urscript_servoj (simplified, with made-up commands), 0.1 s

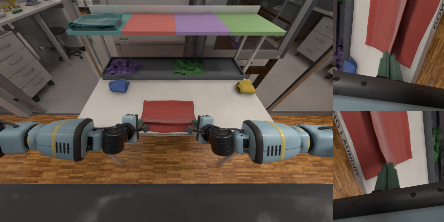R joints 91 46 -106 124 4 -65 11, 495 -140 846, 76 21 -61, 63 -1 78, 2. L joints 92 44 -105 123 6 -65 10, 499 128 848, 75 -21 -62, -64 0 -77, 2. Torso joints 438. Base. Head 0 52. Camera 172 0 1343, 62 0 -78, 0 -100 0
right: servoj([1.5948, 0.7994, -1.8430, 2.1683, 0.0677, -1.1275, 0.1862])
right: rq_move(250)
left: servoj([1.6084, 0.7667, -1.8379, 2.1534, 0.1008, -1.1313, 0.1726])
left: rq_move(250)
set_torso([0.438])
set_base([0.000, 0.000, 0.0000])
set_head([-0.0012, 0.8992])

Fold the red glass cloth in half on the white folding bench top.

right: servoj([1.5392, 0.7963, -1.8537, 2.1649, -0.0469, -1.1458, 0.2202])
right: rq_move(255)
left: servoj([1.5491, 0.7644, -1.8501, 2.1518, -0.0280, -1.1523, 0.2094])
left: rq_move(255)
set_base([0.000, 0.000, -0.0001])
set_head([-0.0005, 0.8976])
